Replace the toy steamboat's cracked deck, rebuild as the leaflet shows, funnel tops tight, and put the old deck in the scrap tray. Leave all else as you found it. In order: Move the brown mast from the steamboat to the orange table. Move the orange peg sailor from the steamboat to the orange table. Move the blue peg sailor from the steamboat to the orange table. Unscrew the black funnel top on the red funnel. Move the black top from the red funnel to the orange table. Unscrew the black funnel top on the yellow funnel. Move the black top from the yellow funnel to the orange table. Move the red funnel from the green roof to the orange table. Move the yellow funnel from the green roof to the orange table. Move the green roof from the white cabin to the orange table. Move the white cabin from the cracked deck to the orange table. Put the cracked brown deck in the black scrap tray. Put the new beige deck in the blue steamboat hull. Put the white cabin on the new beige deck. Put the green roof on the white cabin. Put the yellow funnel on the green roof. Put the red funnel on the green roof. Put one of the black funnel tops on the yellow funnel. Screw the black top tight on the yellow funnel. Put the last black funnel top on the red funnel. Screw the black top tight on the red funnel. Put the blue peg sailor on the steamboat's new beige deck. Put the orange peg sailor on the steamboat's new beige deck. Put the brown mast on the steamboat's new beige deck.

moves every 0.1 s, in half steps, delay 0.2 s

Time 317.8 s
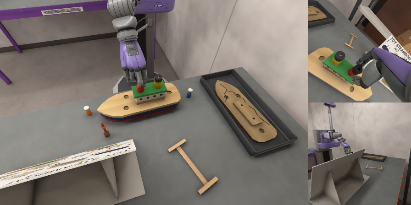C552 R487603355498600501552502415037t515522622i524574623m506574623r492531578l482532570e471551401

R500496500501378496500
R498496500503378496500t500503499m500498500
R498498500503378496500t500506499i500496500m500495500
R498498500502378498500t500506500
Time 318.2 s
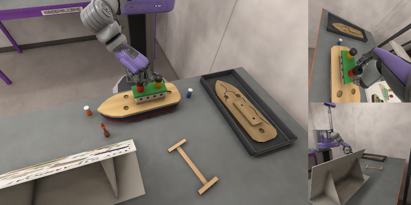C552 R488603355499600499598501481037t515522622i524574623m506574623r492531578l482532570e463551382

R498498500502378498500m500495500
R500496500504386501500t500503500i500497500m500495500
R500496500504426501500t500504500i500497500m501500500
Rt500505500m500501500
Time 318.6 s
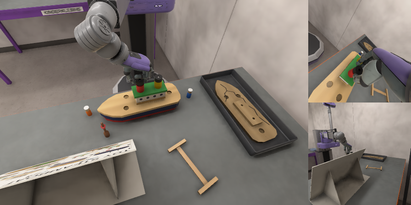C552 R487603354500600499581501559026t515528622i524569623m506568623r492531578l482532570e468552361

R498496502502494500500t500500499i500497501
Rt500499499i500497500
Ri500496500
Rm500499500
